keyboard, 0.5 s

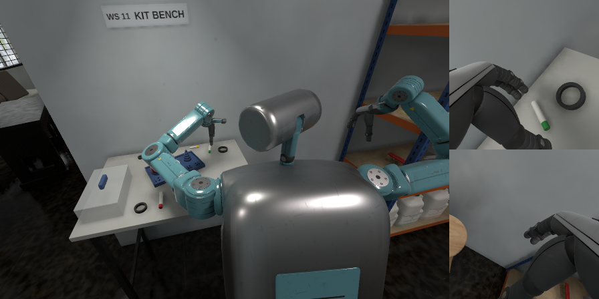R 528 393 722, 0 100 0, -6 0 100, 96, tips 15 -12 123, 21 106 124, 4 106 125. L -91 519 936, 0 100 -1, 4 -1 -100, 76, tips 15 -1 125, 24 -92 125, 7 -92 126. Base. Camera 616, -2 53 85, 100 4 0

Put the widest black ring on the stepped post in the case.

L> d50 f34 w28 e2
